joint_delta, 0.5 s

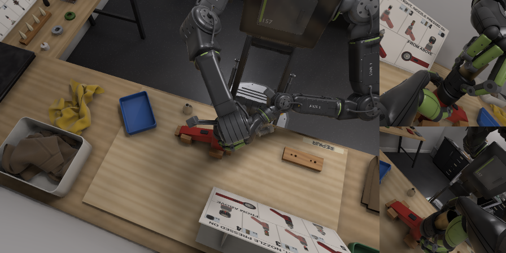R joints 105 0 -118 45 -43 115 28, 490 -70 206, -1 0 -100, -97 -24 0, 47, tips 16 12 124, 23 76 125, 5 72 125, -10 43 56, -22 42 51. L joints 41 29 -69 112 -7 -44 136, 490 -69 129, 26 -90 -34, -96 -27 0, 53, tips 16 -16 124, 24 -82 125, 6 -84 125, -10 -43 56, -22 -42 51. Torso joints 407. Camera 857 -14 962, -38 -19 -91, -36 93 -4

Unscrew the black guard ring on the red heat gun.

R568500502735245452074485t500536491i498480495m500482493r500500500l500500500 L500502500500501502500485t501481496i499509499m500510498r500501500l501501500
